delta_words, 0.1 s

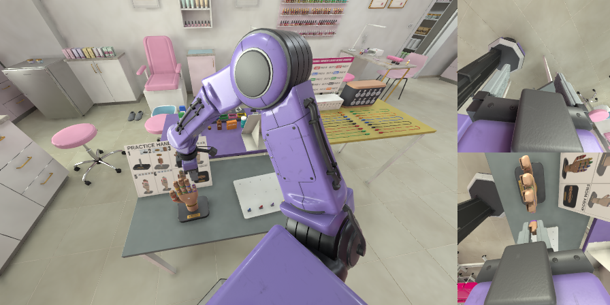R -141 511 380, 0 100 0, -24 0 97, 16. L -493 432 -190, 0 100 0, -75 0 66, 94. Head -42 45. Camera 801, 0 71 71, 100 0 0

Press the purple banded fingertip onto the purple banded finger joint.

R left 9 down 10 near 2 cw 1 close 16 L right 0 tipaway 0
